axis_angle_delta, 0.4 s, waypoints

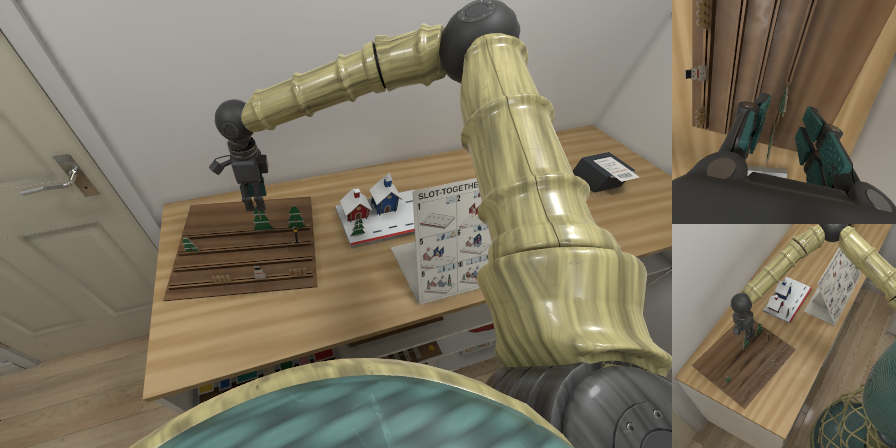R 774 -77 151, 0 1 -100, 95 -30 0, 45. Base. Head -24 49. Camera 122 -32 741, 61 -26 -75, -40 -92 0

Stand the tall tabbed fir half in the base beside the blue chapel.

position: 0.0 0.0 -5.4; gripper: 1.7
base: 0.0 0.0 0.0
